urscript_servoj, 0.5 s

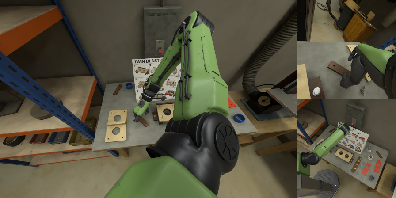R joints -56 123 117 22 47, 330 -257 41, 0 4 -100, 3 100 4, 27, tips 16 17 107, 16 76 107, 6 43 74, -10 40 66. Torso joints 724. Base. Head -49 52. Camera 100 -57 613, 41 -47 -78, -75 -66 0
servoj([-0.9854, 2.1433, 2.0404, 0.3852, 0.8175])
rq_move(182)
set_thumb([0.016, 0.017, 0.107])
set_index([0.016, 0.076, 0.107])
set_middle([0.006, 0.043, 0.074])
set_ring([-0.010, 0.040, 0.066])
set_torso([0.724])
set_base([0.000, 0.000, 0.0000])
set_head([-0.8494, 0.9004])

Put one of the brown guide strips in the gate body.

servoj([-0.9753, 2.1429, 2.0361, 0.4090, 0.8168])
set_thumb([0.016, 0.017, 0.106])
set_torso([0.694])
set_base([0.000, 0.000, 0.0003])
